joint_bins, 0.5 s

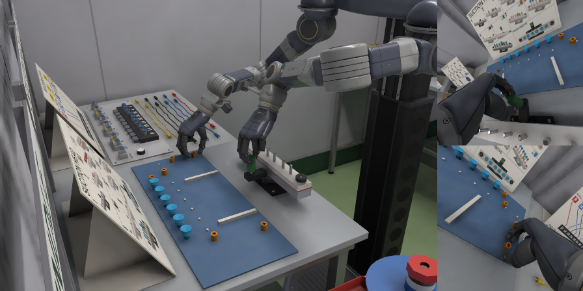R joints 66 47 -89 97 29 -63 32, 524 -254 19, 0 0 -100, 100 0 0, 28, tips 15 26 124, 23 68 125, 6 68 126, -10 40 66, -21 39 60. L joints 5 91 -109 99 56 -90 122, 451 1 99, 0 0 -100, -92 -39 0, 17, tips 15 -30 124, 23 -63 125, 6 -62 125, -10 -43 56, -22 -42 51. Torso joints 624. Base. Camera 946 848 625, -38 -81 -45, -90 44 -3

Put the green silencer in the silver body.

129 128 128 129 128 128 128 74 128 128 128 128 128 128 128 128 128 128 128 128 128 128 128 128 129 130 129 129 126 128 6 128 128 128 128 128 128 128 128 128 128 128 128 128 128 128 128 128 128 128
